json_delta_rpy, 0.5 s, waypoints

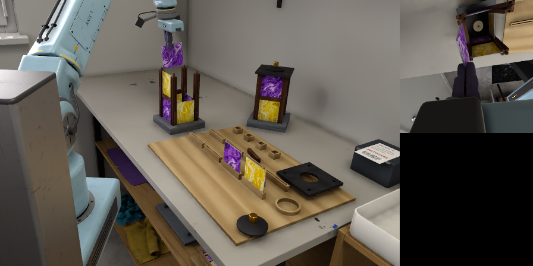R 694 -165 281, 5 -8 -100, -83 -55 0, 1. Base. Camera -494 -298 504, 91 1 -42, 3 -100 3

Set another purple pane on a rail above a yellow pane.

{"arm": {"position": {"x": -0.5, "y": 0.6, "z": -8.8}, "rotation": {"roll": 0.0, "pitch": -0.1, "yaw": 0.0}, "grip": 0.00}, "base": {"forward": -0.1, "left": 0.0, "turn_left": 0.0}}
